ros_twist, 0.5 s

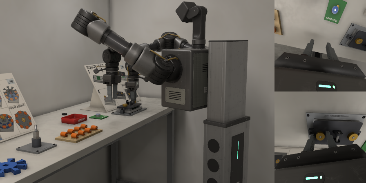R 516 -6 55, 0 1 -100, -56 83 0, 37. L 395 254 124, 0 0 -100, 37 -93 0, 42. Base. Camera -976 1394 430, 71 -68 -15, -69 -72 -1

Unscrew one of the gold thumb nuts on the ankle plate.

right_twist: {linear: {x: 0.001, y: 0.000, z: 0.000}, angular: {x: 0.00, y: 0.00, z: 0.01}}
right_gripper: {position: 0.000}
left_twist: {linear: {x: 0.000, y: 0.000, z: 0.000}, angular: {x: 0.00, y: 0.00, z: 0.00}}
left_gripper: {position: 0.042}
cmd_vel: {linear: {x: 0.000, y: 0.000}, angular: {z: 0.000}}
